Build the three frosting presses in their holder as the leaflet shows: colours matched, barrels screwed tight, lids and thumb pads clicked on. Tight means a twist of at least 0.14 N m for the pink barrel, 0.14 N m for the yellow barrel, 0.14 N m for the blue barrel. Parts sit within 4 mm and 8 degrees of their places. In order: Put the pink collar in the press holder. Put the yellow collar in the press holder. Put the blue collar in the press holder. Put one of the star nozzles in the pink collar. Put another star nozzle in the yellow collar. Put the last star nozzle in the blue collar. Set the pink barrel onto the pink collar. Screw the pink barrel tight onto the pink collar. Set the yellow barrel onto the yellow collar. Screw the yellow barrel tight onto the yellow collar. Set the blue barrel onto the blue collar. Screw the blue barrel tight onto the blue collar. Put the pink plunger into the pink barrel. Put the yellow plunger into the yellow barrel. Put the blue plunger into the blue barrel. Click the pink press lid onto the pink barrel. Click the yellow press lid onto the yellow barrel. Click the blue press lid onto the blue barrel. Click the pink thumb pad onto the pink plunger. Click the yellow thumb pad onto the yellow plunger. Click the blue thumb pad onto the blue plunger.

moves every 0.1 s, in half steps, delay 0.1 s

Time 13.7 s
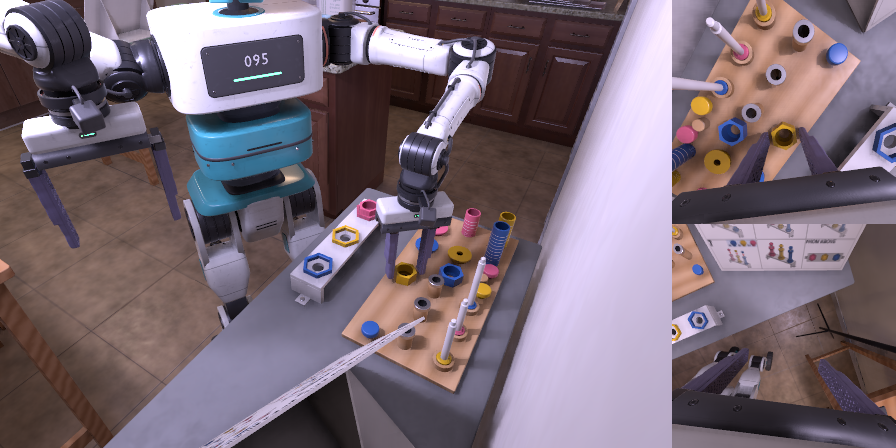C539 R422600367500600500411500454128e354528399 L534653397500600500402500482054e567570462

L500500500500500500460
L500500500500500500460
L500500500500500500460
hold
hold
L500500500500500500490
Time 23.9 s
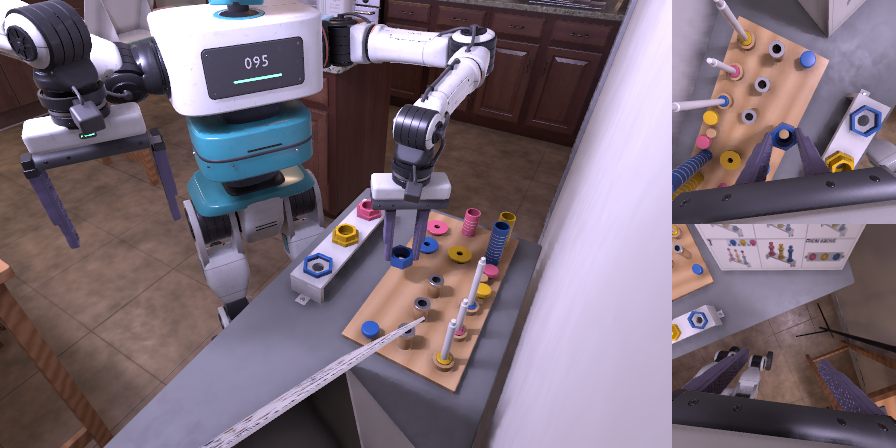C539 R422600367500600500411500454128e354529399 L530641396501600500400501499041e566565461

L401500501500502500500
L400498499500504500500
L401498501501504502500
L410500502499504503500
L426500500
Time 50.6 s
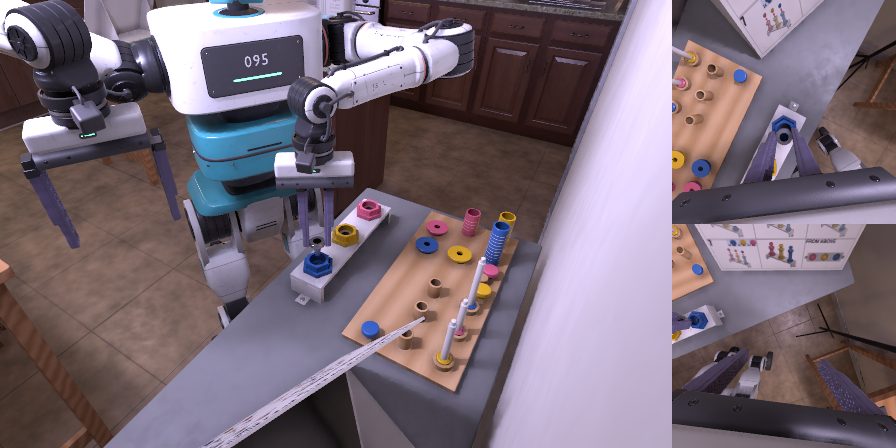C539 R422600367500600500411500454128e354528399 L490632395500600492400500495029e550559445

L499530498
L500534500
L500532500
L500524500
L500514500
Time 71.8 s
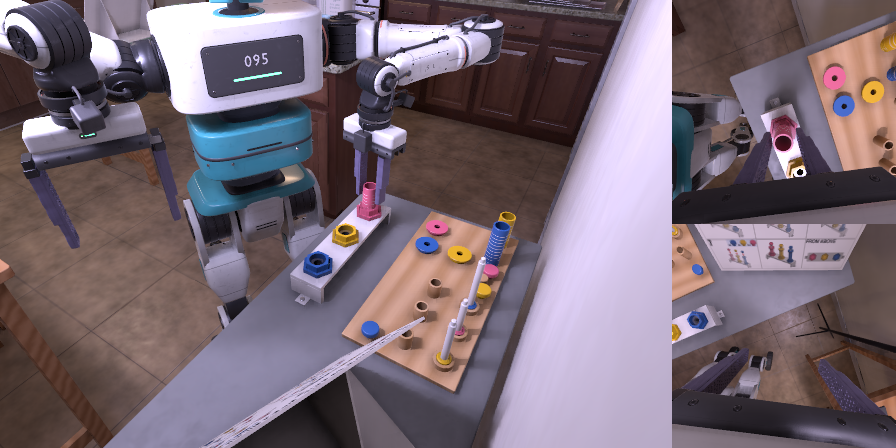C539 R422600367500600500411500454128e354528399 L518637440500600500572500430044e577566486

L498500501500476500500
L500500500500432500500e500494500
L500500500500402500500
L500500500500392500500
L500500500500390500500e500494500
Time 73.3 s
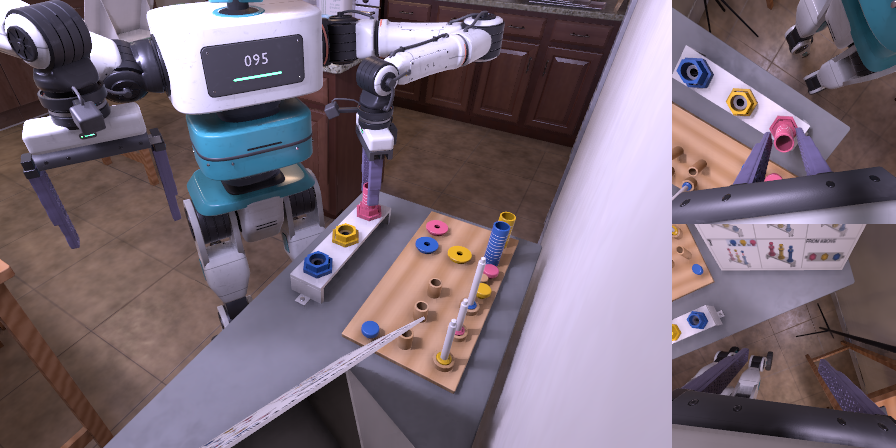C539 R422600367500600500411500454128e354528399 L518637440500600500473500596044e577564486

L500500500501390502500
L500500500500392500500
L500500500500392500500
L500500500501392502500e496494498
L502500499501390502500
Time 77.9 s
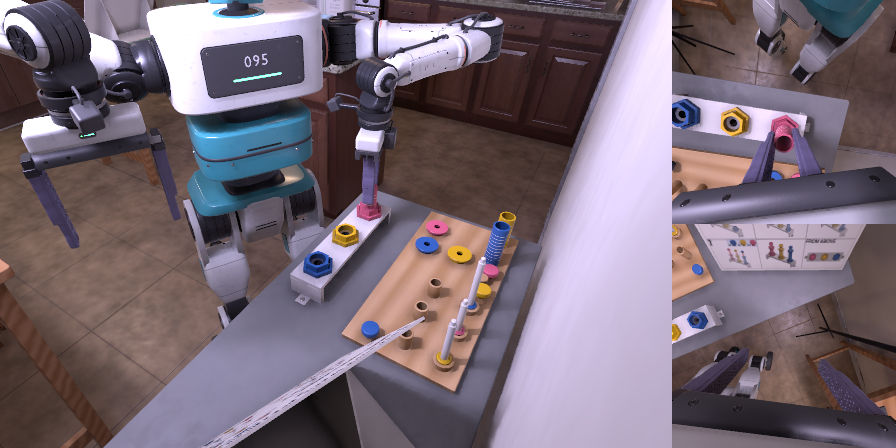C539 R422600367500600500411500454128e354528399 L518637440500600501535499594030e577565485

L502502499498606501500
L502502499497606499500e498498501
L501502497499606498500
L501500497500606500500
L501500497498606501500
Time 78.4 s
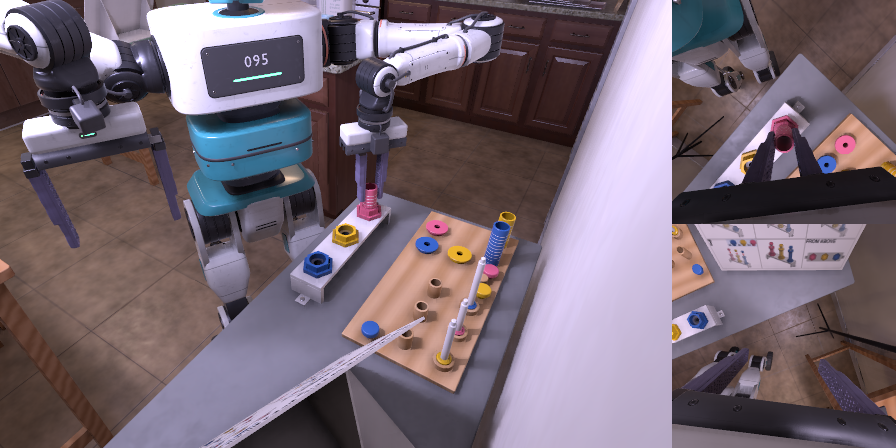C539 R422600367500600500411500454128e354528399 L518637440500600500595500530030e577565485

L502500499498606501500e499498503
L501500497497606499500
L501500497497582499500
L501500497500540500500
hold
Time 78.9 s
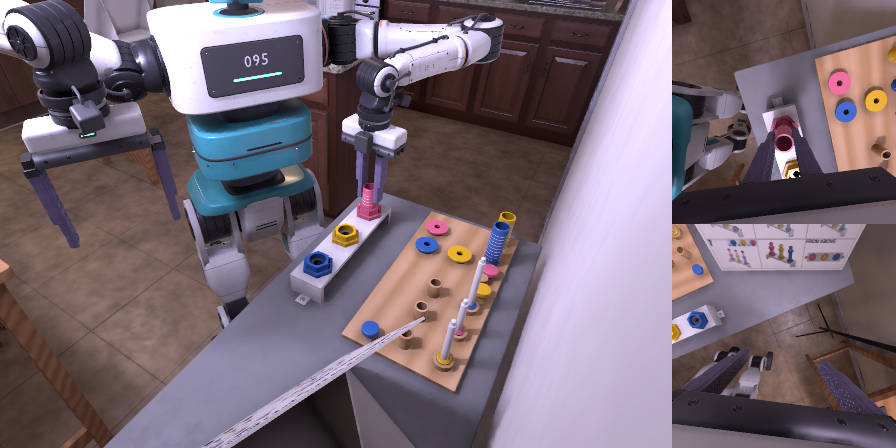C539 R422600367500600500411500454128e354528399 L518637440500600500575500433030e577565486

hold
L499500498497500499515
L499500498497500499514
hold
hold
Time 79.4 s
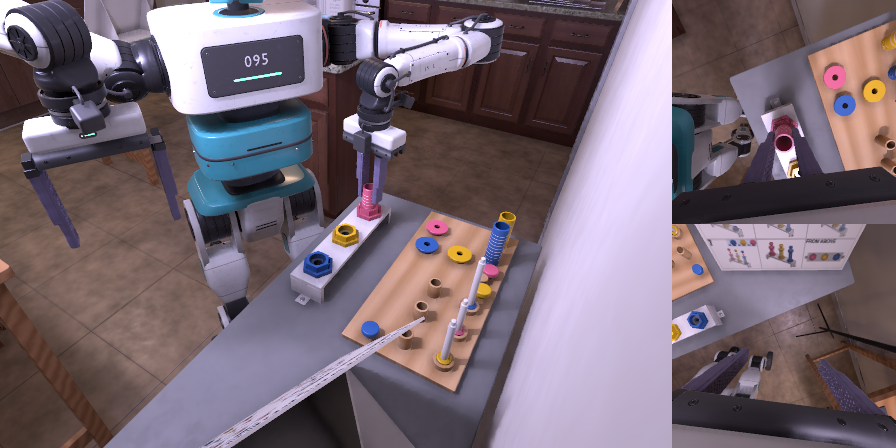C539 R422600367500600500411500454128e354528399 L518637440500600500571500430031e577565485

L500500500500492500500
L501500502500456500500
L501500502500418500500e502496503
L500502500500402500500
L500500500500398500500
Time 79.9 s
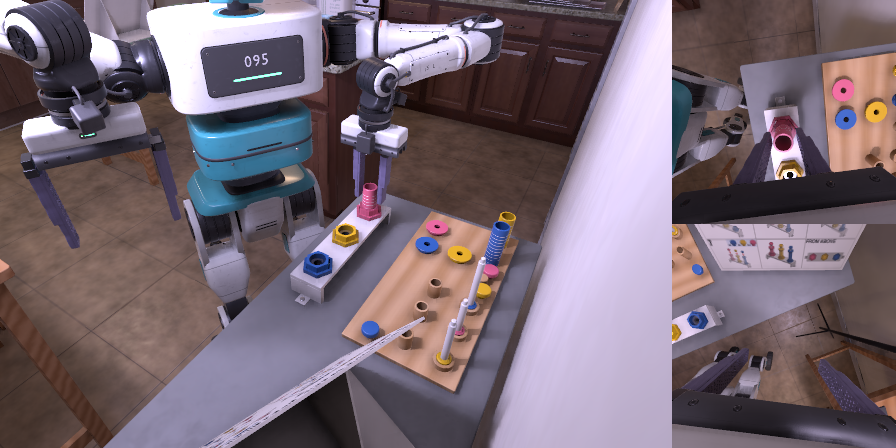C539 R422600367500600500411500454128e354528399 L518637440500600500585500448044e577565486

L500500500500398500500
L498500501500398500500e499494498
L500500500500398500500
L500500500500398500500
L500500500500398500500
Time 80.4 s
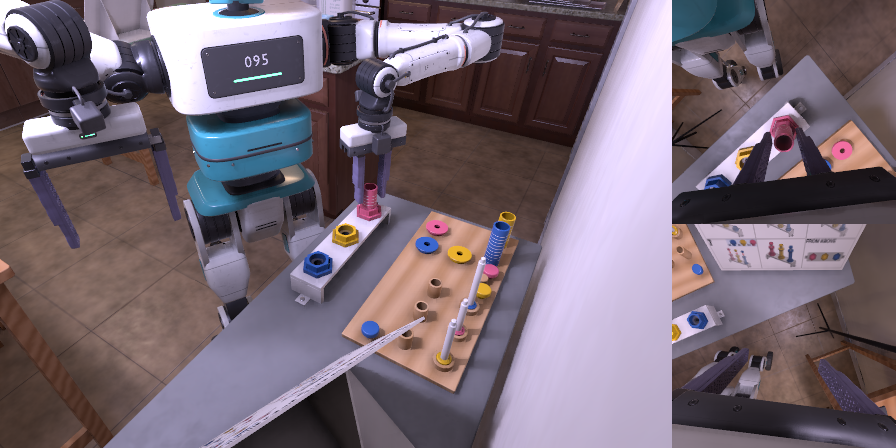C539 R422600367500600500411500454128e354529399 L518637440500600500592500540044e577565485

L500500500500398500500e500492500
L500500500500398500500
L500500500500398500500
L500500500500398500500
L500500500500398500500
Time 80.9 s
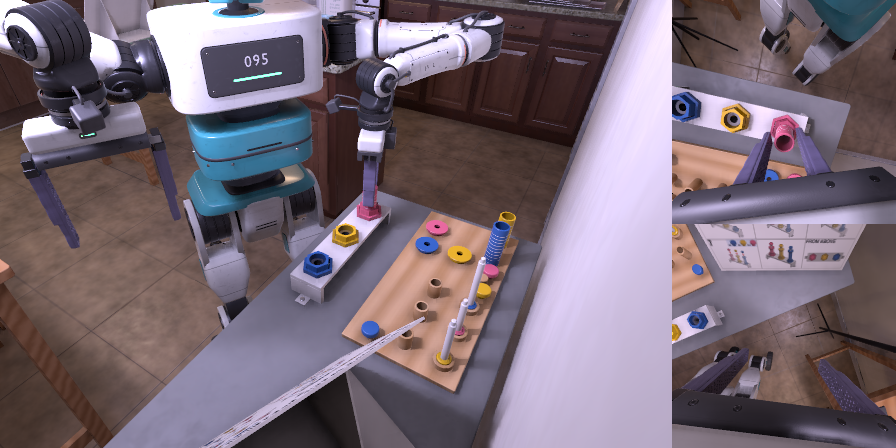C539 R422600367500600500411500454128e354528399 L518637440500600500509500600044e577564485

L500500500500398500500e500496500
L500500500500398500500
L500500500500398500500
L500500500501398502500e498494501
L500500500501398502500
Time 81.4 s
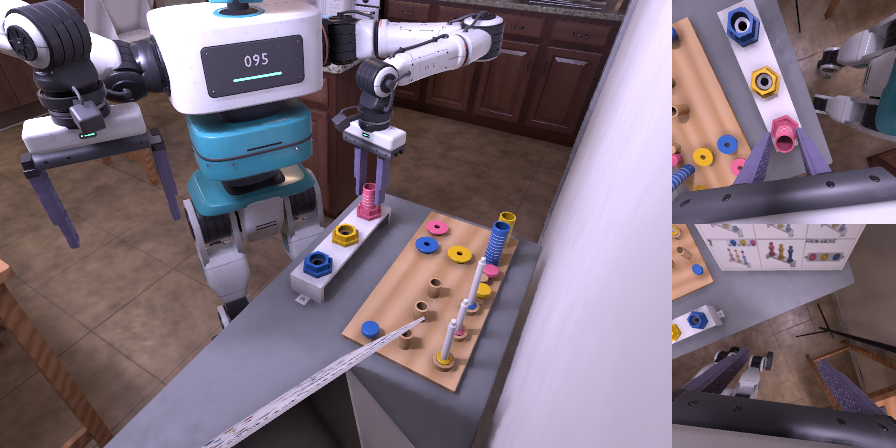C539 R422600367500600500411500454128e354528399 L518637440500600500429500571044e577564485

L500500500500398500500
L500500500500398500500
L500500500500406500500
L500500500500440500500
hold
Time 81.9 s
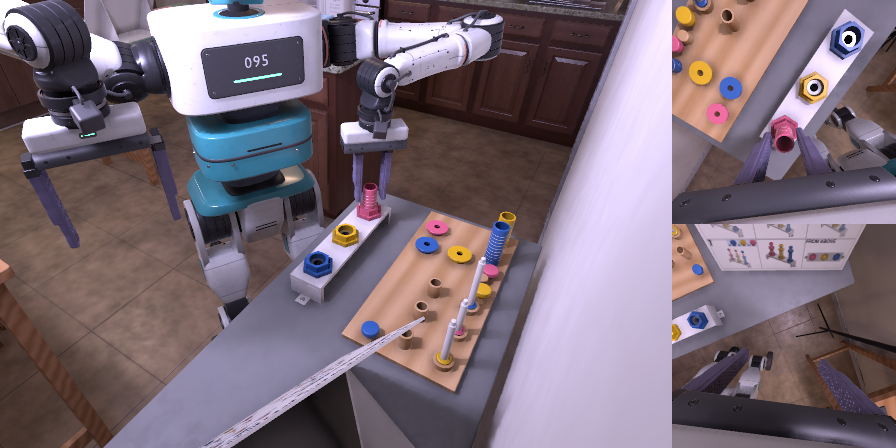C539 R422600367500600500411500454128e354529399 L518637440500600500403500474044e577564486

hold
L500500500500500500460
L500500500500500500460
L500500500500500500460
hold
L500500500500500500466
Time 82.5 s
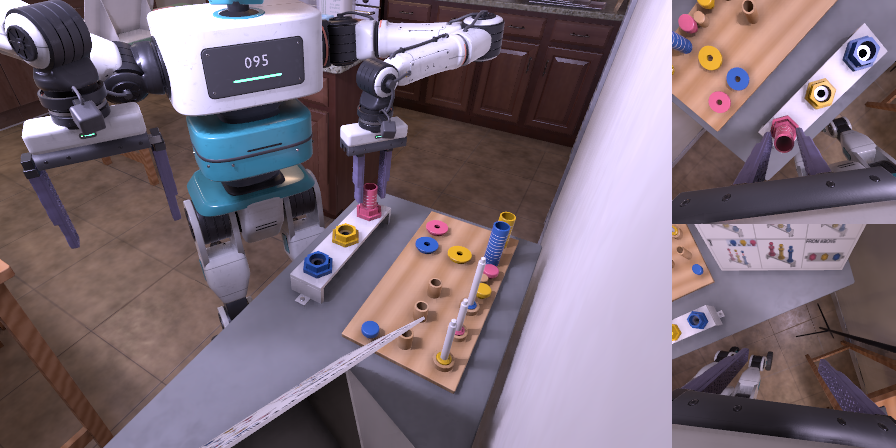C539 R422600367500600500411500454128e354529399 L518637440500600500406500465044e577564486

hold
L500500500500504500500
L500502500500516500500
L500502500500536500500e500494500
L500502500500566500500
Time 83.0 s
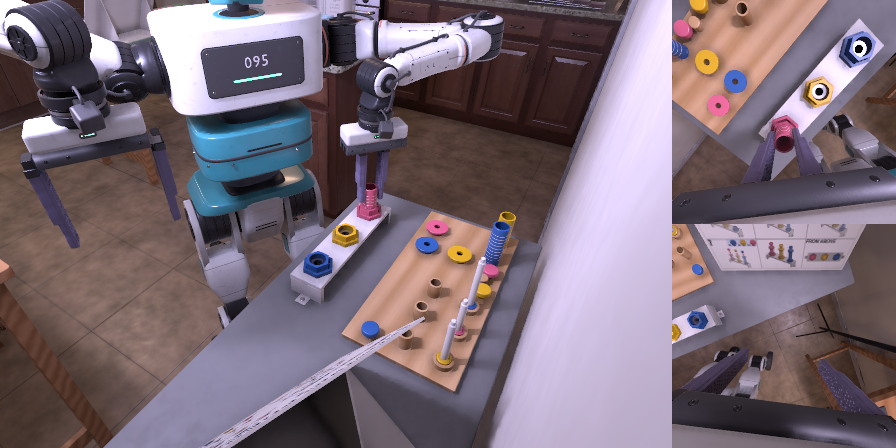C539 R422600367500600500411500454128e354529399 L518637440500600500404500473031e577564486

L500502500500592500500
L500502500500604500500
L500502500500606500500e500498500
L500502500500606500500
L502502499500606500500
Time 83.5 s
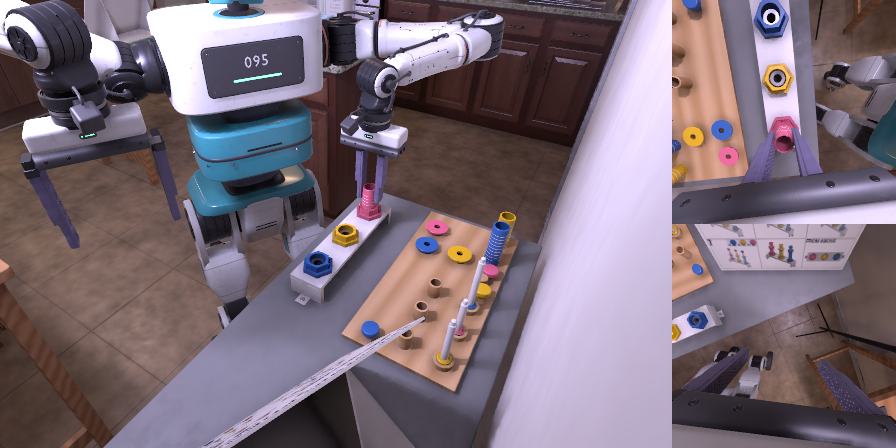C539 R422600367500600500411500454128e354529399 L518638440500600500419500558031e577564486

L502502499500606500500
L502502499497606499500e502502503
L502502499497606499500
L502502499499598498500
L502502499499562498500
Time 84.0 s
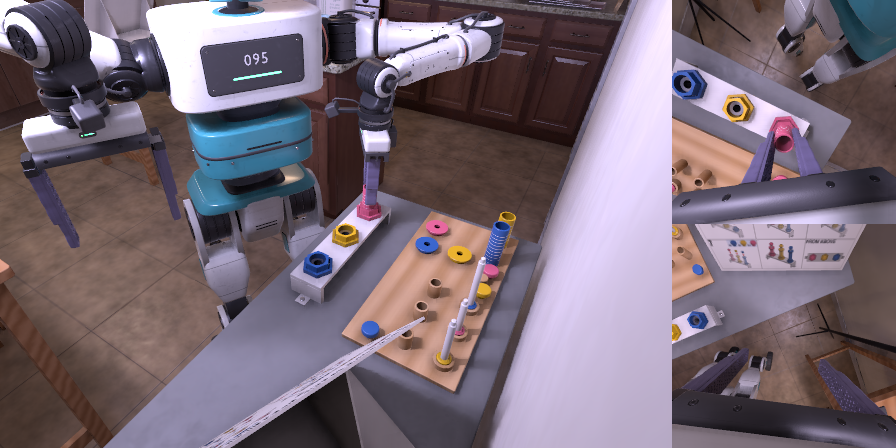C539 R422600367500600500411500454128e354528399 L518638440500600500504500600031e577564486

L500502500500526500500
hold
hold
L500500500500540500500e501496502
L500500500500578500500
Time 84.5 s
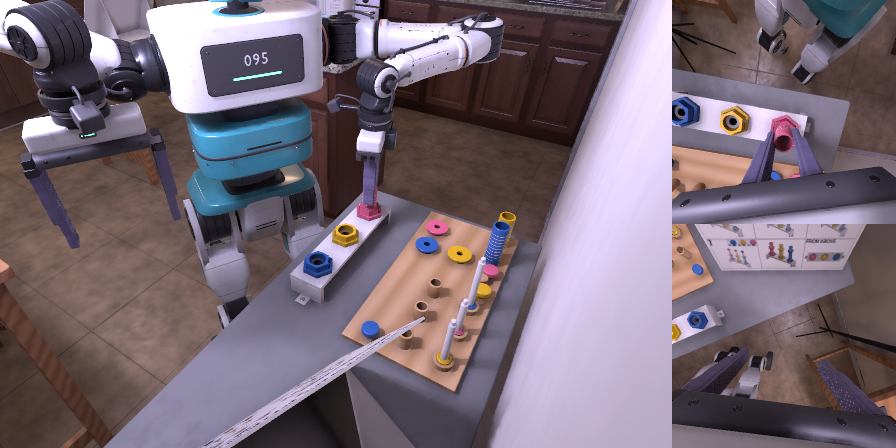C539 R422600367500600500411500454128e354528399 L518638440500600500527500596031e577565486

L500500500500592500500
L500500500499594498500
L500502500500594500500e500496500
L500502500500586500500
L500500500500554500500
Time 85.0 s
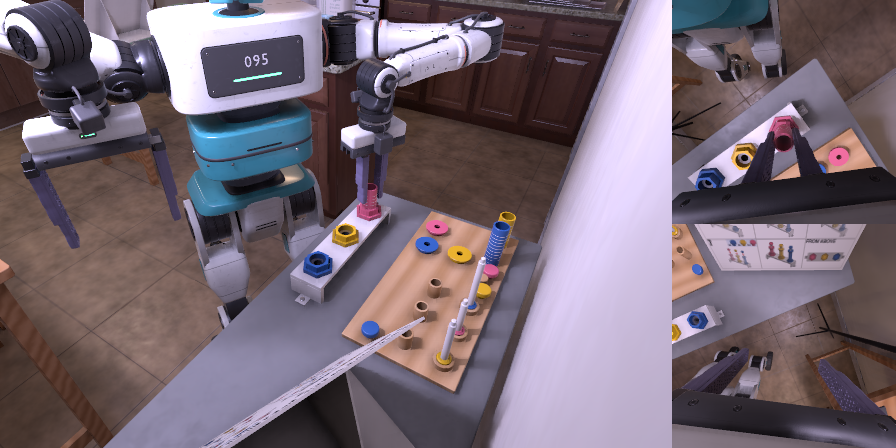C539 R422600367500600500411500454128e354528399 L518638440500600500590500544031e577565486

hold
L500502500500506500500
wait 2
L500502500500500500514
L500502500500500500513
hold
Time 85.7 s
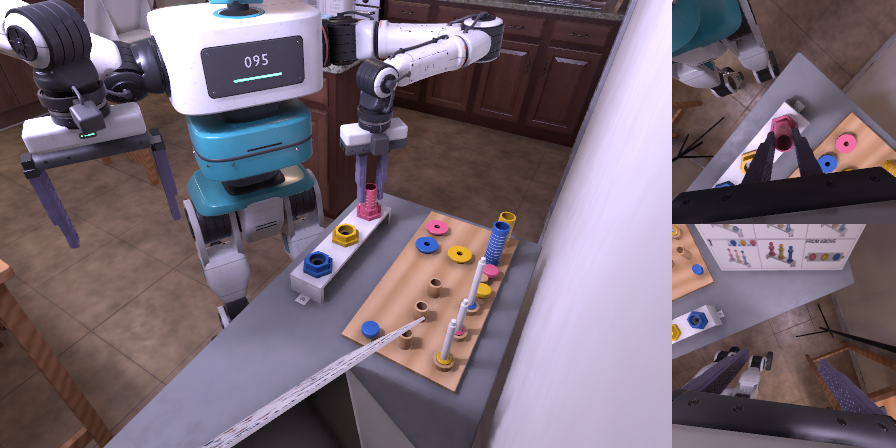C539 R422600367500600500411500454128e354529399 L518638440500600500596500529031e577565485

hold
hold
hold
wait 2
L500498500500458500500
L500498500500416500500
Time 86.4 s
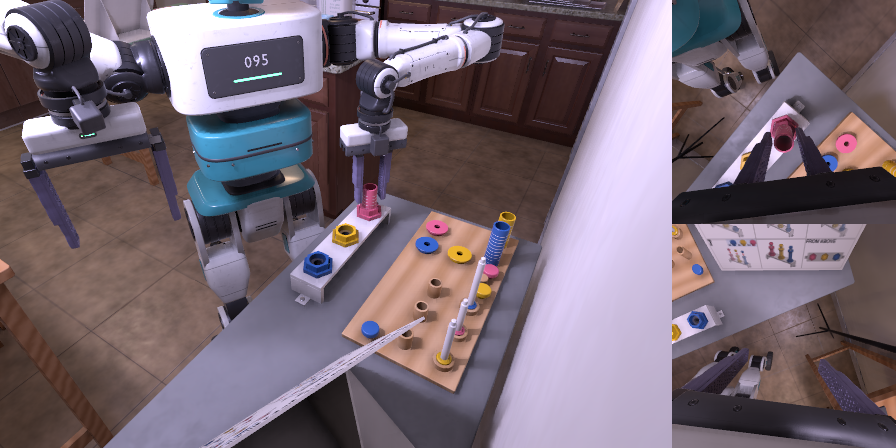C539 R422600367500600500411500454128e354529399 L518638440500600500596500528044e577565485

L500500500500402500500
L500500500500402500500e500494500
L500500500500400500500
L500500500500400500500
L500502500500400500500
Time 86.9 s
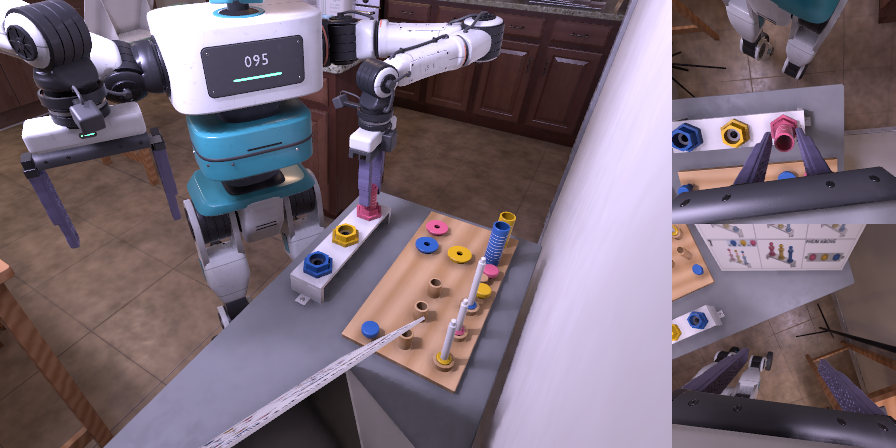C539 R422600367500600500411500454128e354528399 L518638440500600500548500588044e577564485

L500500500500400500500e500494500
L500500500500402500500
L500500500500402500500
L500500500501400502500
L500496500501406502500e498492501
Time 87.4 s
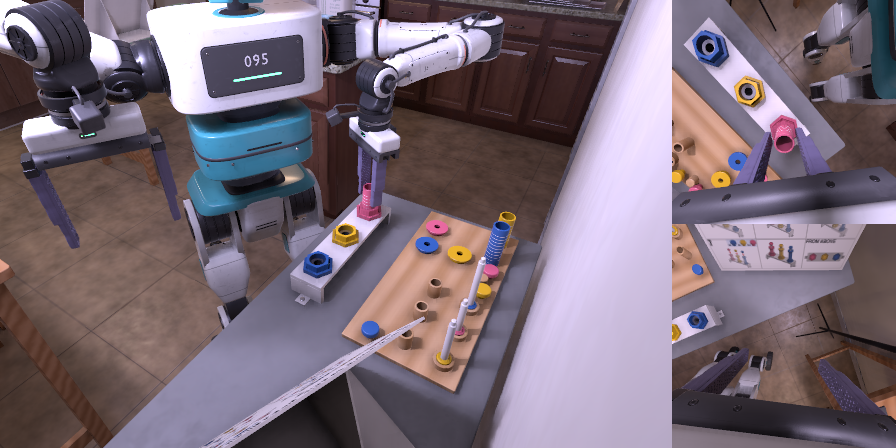C539 R422600367500600500411500454128e354528399 L518638440500600500449500586044e577564485

L500482500500442500500
L500464500
L503444501500496500500
L511434498500496500500
L534454491500488500500
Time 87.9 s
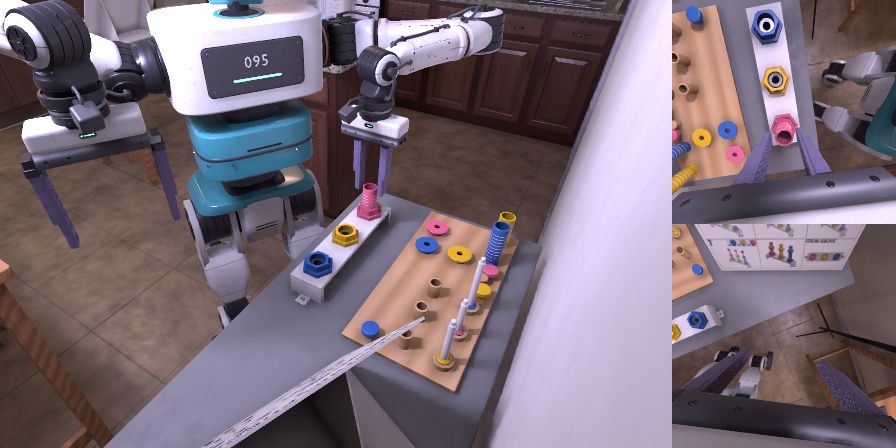C539 R422600367500600500411500454128e354529399 L518630440500600500416500555044e577560487

L560482483500478500500
L581500480501470502500
L593508477502464499500
L599510474502462499500
L599512474499462498500
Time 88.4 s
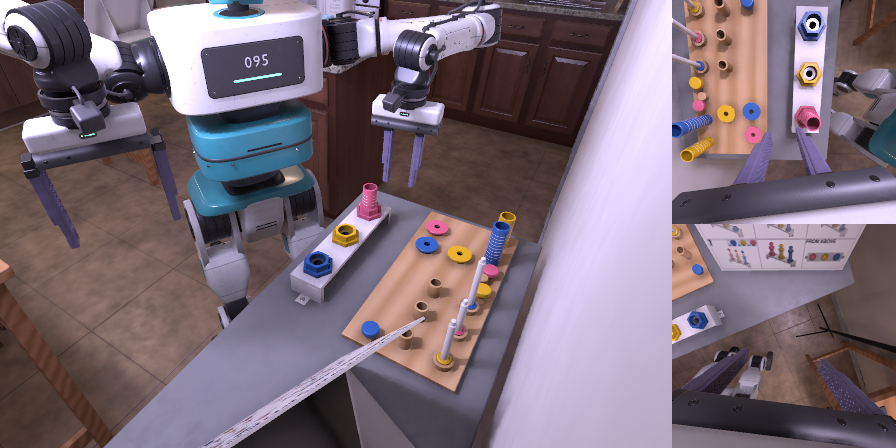C539 R422600367500600500411500454128e354529399 L535625436499600500406499534044e579561497

L600512476499462498500e503506524
L599512474499462498500e501500513
L599510474499464498500
L599510474499464498500
L599512474499462498500
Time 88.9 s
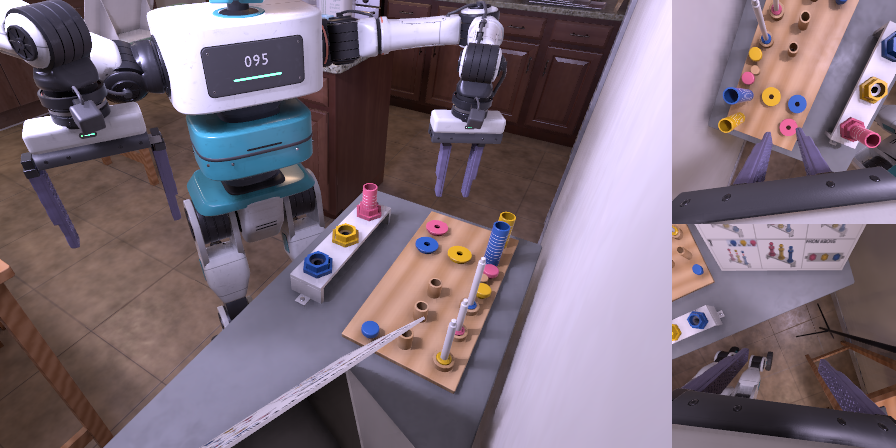C539 R422600367500600500411500454128e354528399 L562628429499600500400499499044e580563502

L596512474499462498500
L586510477501466497500
L572510481501472497500
L546516487499482498500
L521520492
